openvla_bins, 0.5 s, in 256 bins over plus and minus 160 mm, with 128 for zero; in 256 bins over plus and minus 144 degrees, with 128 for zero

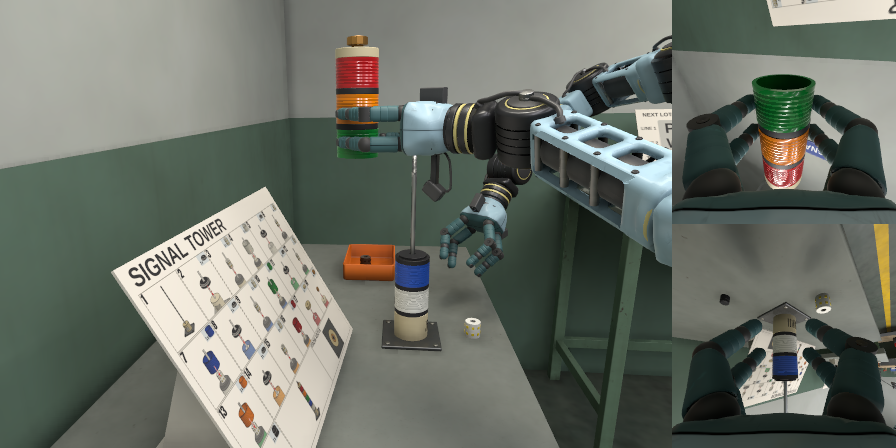R 241 71 905, -50 83 -24, 65 18 -74, 44, tips 19 -30 131, 19 30 131, -19 30 131, -19 -30 131. L 34 -134 651, -81 -13 57, -59 22 -78, 52, tips 19 34 131, 19 -34 131, -19 -34 131, -19 34 131. Base. Camera 407, -2 -97 -25

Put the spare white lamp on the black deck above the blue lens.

134 158 96 126 121 129 100 128 128 128 128 128 128 128 128 128 128 128 128 128 128 128 128 128 128 84 128 128 128 128 128 128 128 128 128 128 128 128 128 128 128
